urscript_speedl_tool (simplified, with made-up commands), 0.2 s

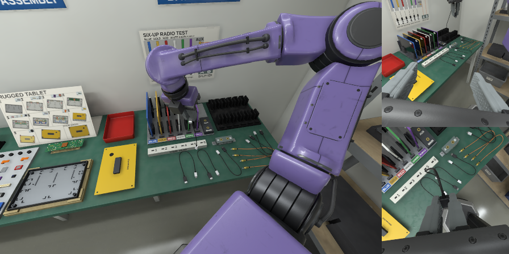R -2 352 383, 27 93 24, 91 -17 -39, 16. L -385 347 21, 62 29 73, 72 18 -67, 94. Base. Head -42 47. Camera 1534, 0 73 68, 100 0 0

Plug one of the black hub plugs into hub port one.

right: speedl(in_tool([-0.110, -0.062, -0.015, -0.10, 0.73, 0.19]), a=5)
right: rq_move(255)
left: speedl(in_tool([0.000, 0.000, 0.000, 0.00, 0.00, 0.00]), a=5)
left: rq_move(0)
set_base([0.000, 0.000, 0.00])
set_head([0.00, 0.00])
